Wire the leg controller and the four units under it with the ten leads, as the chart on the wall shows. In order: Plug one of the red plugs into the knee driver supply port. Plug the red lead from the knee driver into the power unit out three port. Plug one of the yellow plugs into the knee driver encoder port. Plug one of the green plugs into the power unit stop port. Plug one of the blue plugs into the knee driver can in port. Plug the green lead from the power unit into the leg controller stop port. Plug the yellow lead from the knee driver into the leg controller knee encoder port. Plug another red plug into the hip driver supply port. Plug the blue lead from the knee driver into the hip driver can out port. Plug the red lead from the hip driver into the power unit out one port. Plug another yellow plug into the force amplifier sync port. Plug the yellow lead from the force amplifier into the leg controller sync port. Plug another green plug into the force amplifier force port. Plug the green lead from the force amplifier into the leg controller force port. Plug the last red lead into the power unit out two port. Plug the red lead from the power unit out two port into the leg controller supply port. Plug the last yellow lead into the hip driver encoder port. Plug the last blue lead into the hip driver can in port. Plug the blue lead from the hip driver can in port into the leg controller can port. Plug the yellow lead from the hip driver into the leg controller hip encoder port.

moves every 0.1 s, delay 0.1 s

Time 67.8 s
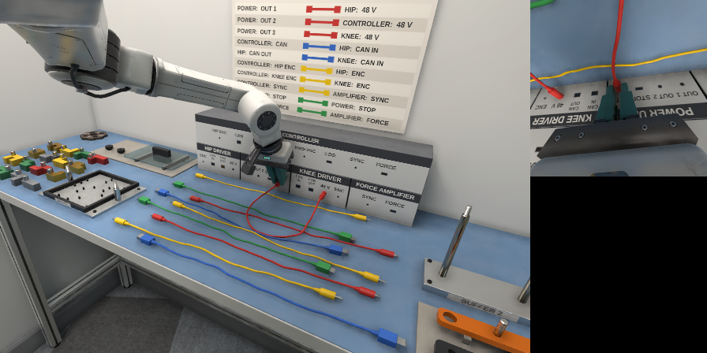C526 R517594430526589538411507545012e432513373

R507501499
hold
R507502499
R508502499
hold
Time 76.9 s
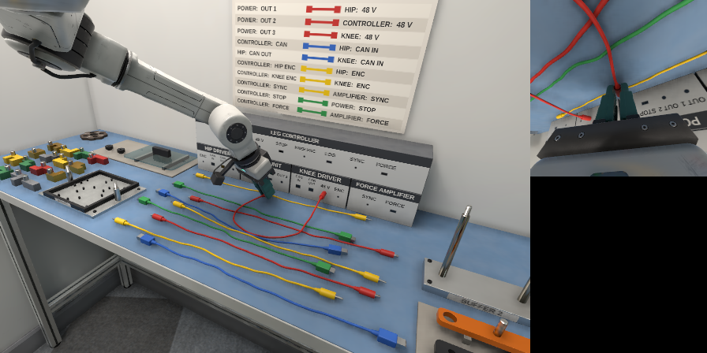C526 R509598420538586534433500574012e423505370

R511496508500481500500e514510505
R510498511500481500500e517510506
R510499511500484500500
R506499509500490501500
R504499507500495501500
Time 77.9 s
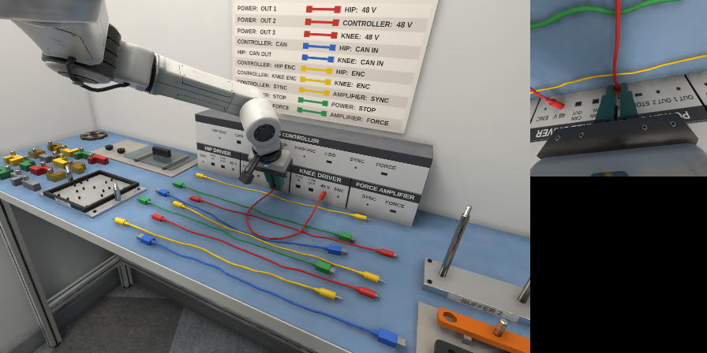C526 R515596427522587545411500545012e431511373

hold
R501499500
R502499502
R502499503
R503500504
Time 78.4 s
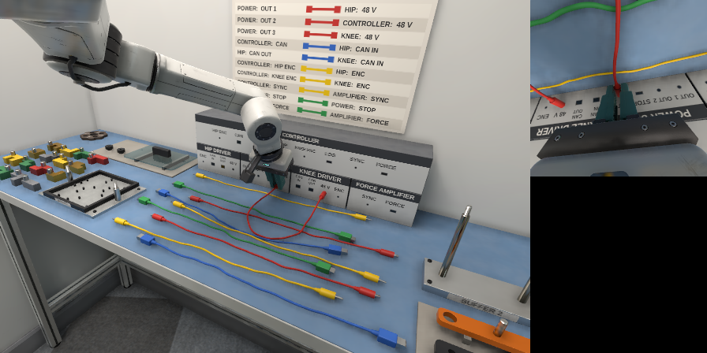C526 R515596427522587544410500545012e432511374

R503500506
R504500508
R505500509501500499500
R505500510
R505500509
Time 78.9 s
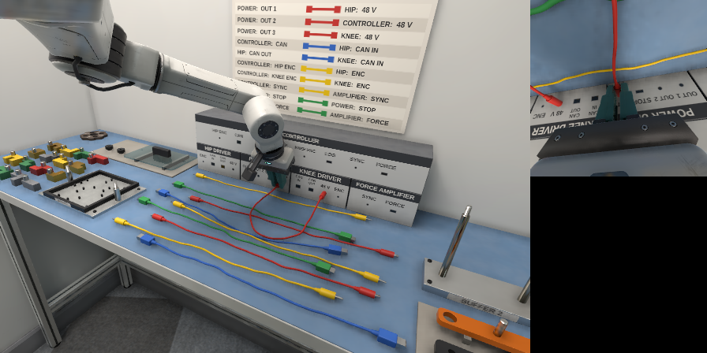C526 R517596429522587544410500544012e434511374

hold
R503499507
R501499503
R500499500
R500499499
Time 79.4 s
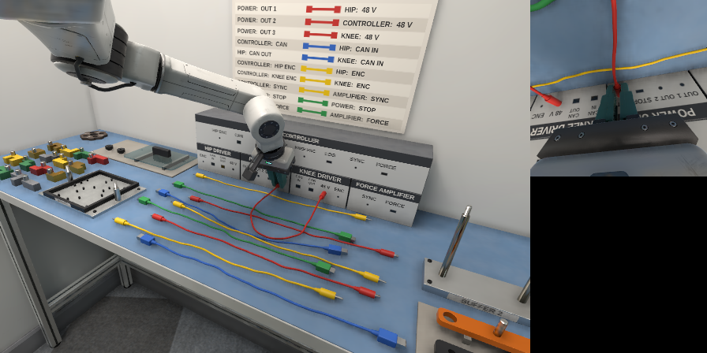C526 R517596429522587544410500545012e434511375

R500499499
hold
hold
R500499499500500500511
hold
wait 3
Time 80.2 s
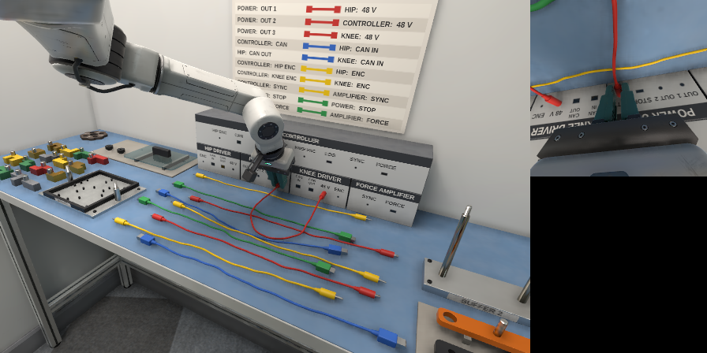C526 R517596429523587545410500545019e433511374

hold
R499495499500501500500e498495501
R499486497500502500500e495488502
R500480490501505500500e492485501
R503481481502511500500
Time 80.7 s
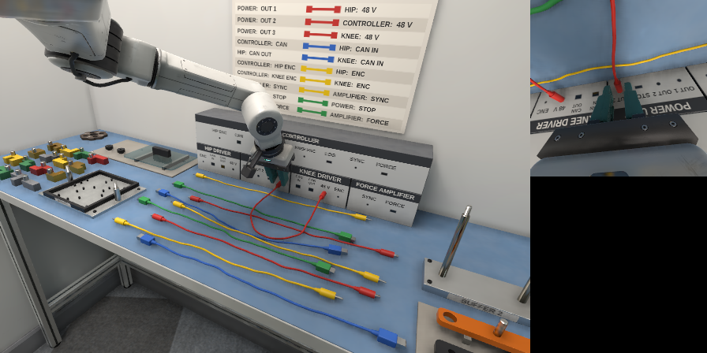C526 R516592428524586544411500546023e432509374

R505484474502515500500
R508488471502518500500
R512491471502518500500
R518494473503518500500e502491503
R523496476503518500500e509489507
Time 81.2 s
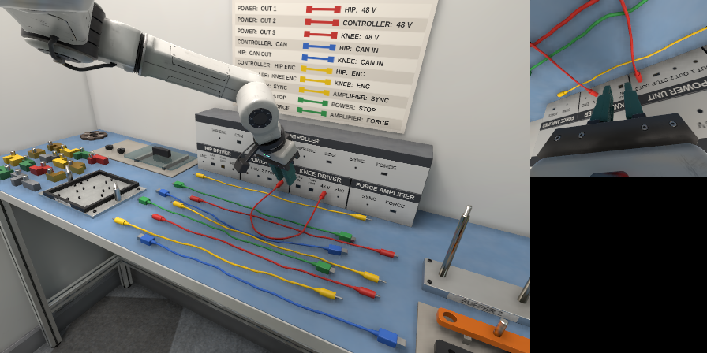C526 R521585415535585540428498569023e427503373

R527497479502518500500e512492508
R528497482502518500500e515495508
R530498484502518499500e519495509
R530499485502518499500e521492510
R530500485502518499500e523492510
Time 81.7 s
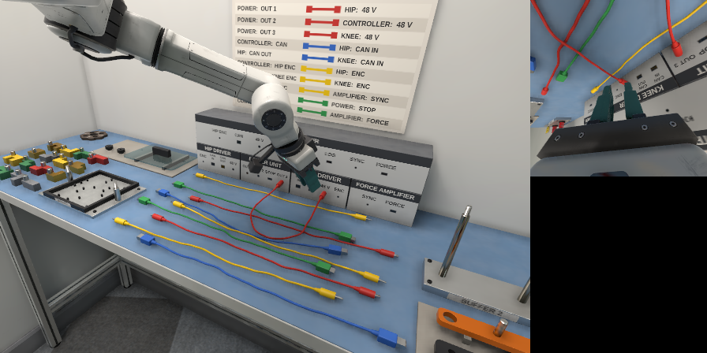C526 R536584406547583530454494589023e433499377

R530499485502518499500
R531499486502518498500
R531500487502518498500
R531501488502518498500
R530504492502518498500
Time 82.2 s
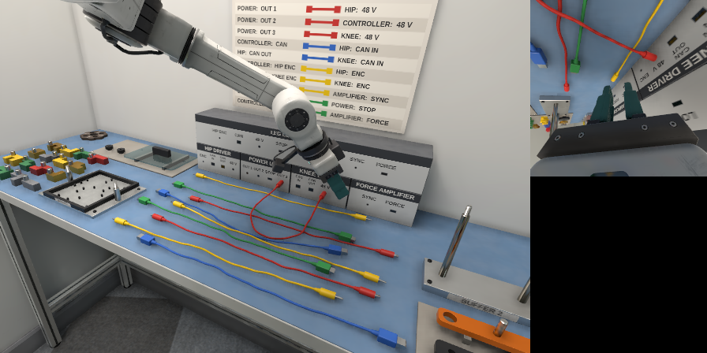C526 R552584399556581516485491598023e446496382

R529507497502519498500
R525510502502517498500
R519510506502515498500
R512507506501511498500
R505503504
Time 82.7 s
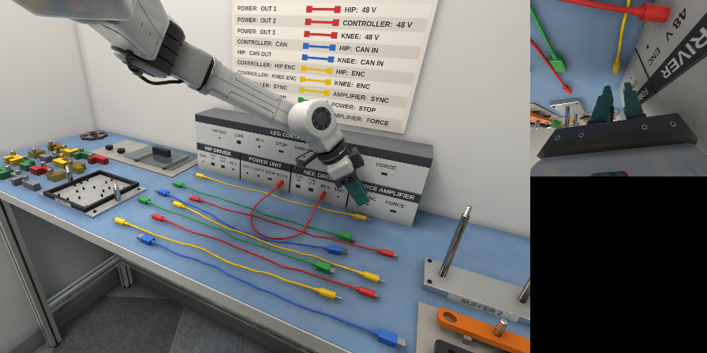C526 R565589400561579501514488598023e454508382

hold
hold
R499510499500500501511
R499521499499501501500e504514496
R499526498498502501500e504520493
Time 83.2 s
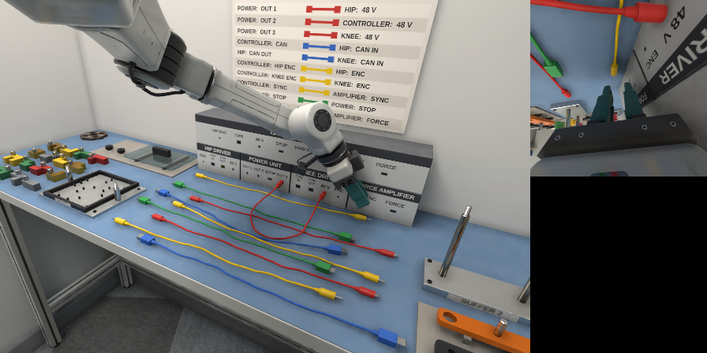C526 R565592400561579499516489598023e455513381

R499523498498502500500e504520493
R500517499498501500500e503515494
R500511499e503510496
R500504500
R499501499
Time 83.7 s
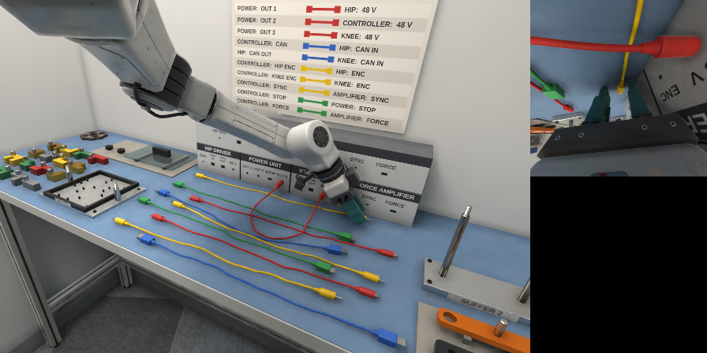C526 R565601400561579495519492598034e457521378

hold
hold
R500500500
R500500500500501500466
hold
hold
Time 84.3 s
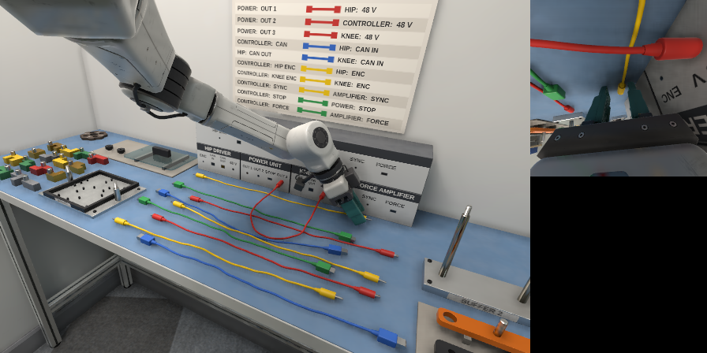C526 R565601400561579495519492598034e457522378

hold
hold
hold
hold
hold
